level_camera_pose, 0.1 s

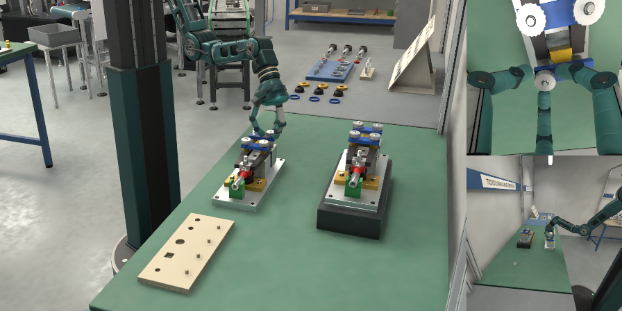R 101 571 1361, 0 100 0, -48 0 88, 34, tips 0 -25 152, 22 13 153, -22 13 152. Base. Camera 699, -1 43 90, 100 2 0
R525643590500600500452500588034t500500500i500500500m500500500 B500500500

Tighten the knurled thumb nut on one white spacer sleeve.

R525643590500600500452500588030t500502501i497498500m502499501
